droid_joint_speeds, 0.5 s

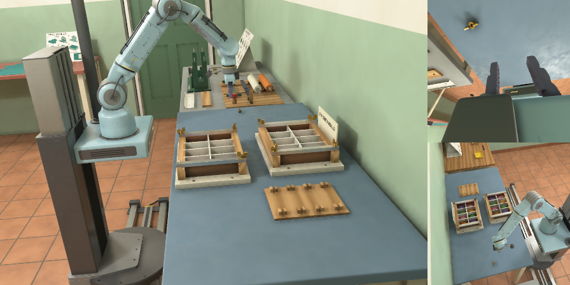R joints -7 34 14 102 -25 54 14, 548 143 118, -1 -1 -100, -4 -100 1, 44. Torso joints 530. Base. Camera 404 -1569 603, 3 92 -39, 100 -6 -7

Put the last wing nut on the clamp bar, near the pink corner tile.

[-0.21, 0.40, -0.01, -0.43, -0.09, 0.07, -0.01, 0.39, 0.000, 0.000, 0.000, 0.000]
